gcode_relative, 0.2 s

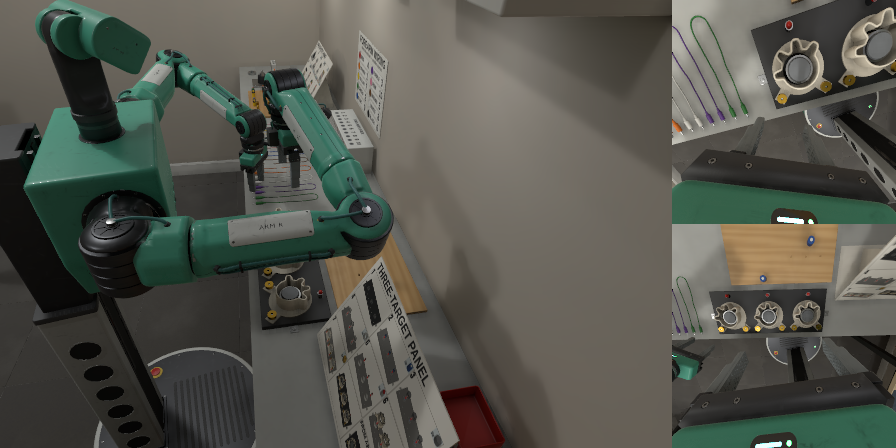R 423 31 368, 0 0 -100, 0 -100 0, 110. L 385 323 157, 0 0 -100, -57 -82 0, 57. Base. Camera 215 -825 900, 29 73 -62, 94 -34 3

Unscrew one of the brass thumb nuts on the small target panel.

T2 G91 G1 X0.2 Y0.3 Z-2.5 A-0.1 B0.1 C-4.4 S57.0
